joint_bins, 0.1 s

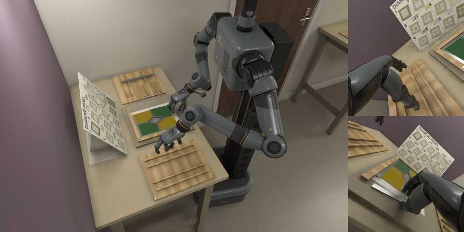R joints 6 49 -78 127 -34 -67 83, 340 -46 32, 19 4 -98, 96 22 20, 26, tips 17 25 124, 25 68 125, 6 68 125, -13 40 66. L joints -13 49 -23 137 7 -76 56, 436 260 113, 0 0 -100, -98 -20 0, 96, tips 17 10 122, 29 -103 125, 6 -103 124, -13 -40 67. Torso joints 798. Base. Camera 539 942 1061, -12 -67 -73, -98 18 0

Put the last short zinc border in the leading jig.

127 127 127 122 113 131 136 70 128 128 128 128 128 128 128 128 128 128 128 128 128 128 128 128 128 128 128 254 128 128 128 128 128 128 128 128 128 128 128 128 128 128 128 128
